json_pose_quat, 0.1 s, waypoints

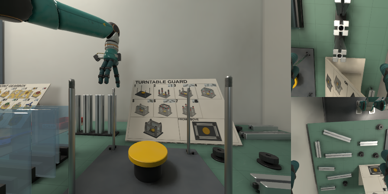R 305 -433 429, 0 0 -100, 0 100 0, 126, tips 0 -75 146, 12 74 147, -12 74 147. L 620 206 239, 0 0 -100, 100 0 0, 126, tips 0 75 145, 12 -74 147, -12 -74 147. Base. Head 6 0. Camera 191 9 174, 100 10 0, 10 -100 0
{"right": {"position": [0.305, -0.433, 0.429], "rotation": [0.001, 0.000, 1.000, 0.000], "gripper": 0.126, "thumb": [0.000, -0.075, 0.146], "index": [0.012, 0.074, 0.147], "middle": [-0.012, 0.074, 0.147]}, "left": {"position": [0.620, 0.206, 0.239], "rotation": [0.003, 0.707, 0.708, -0.001], "gripper": 0.126, "thumb": [0.000, 0.075, 0.145], "index": [0.012, -0.074, 0.147], "middle": [-0.012, -0.074, 0.147]}, "base": [0.000, 0.000, 0.000], "head": [0.097, 0.002]}

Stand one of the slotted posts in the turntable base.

{"left": {"position": [0.619, 0.206, 0.229], "rotation": [0.002, 0.708, 0.706, -0.001], "gripper": 0.109, "thumb": [0.000, 0.062, 0.146], "index": [0.012, -0.061, 0.147], "middle": [-0.012, -0.061, 0.147]}, "base": [0.000, 0.000, -0.001], "head": [0.085, 0.005]}
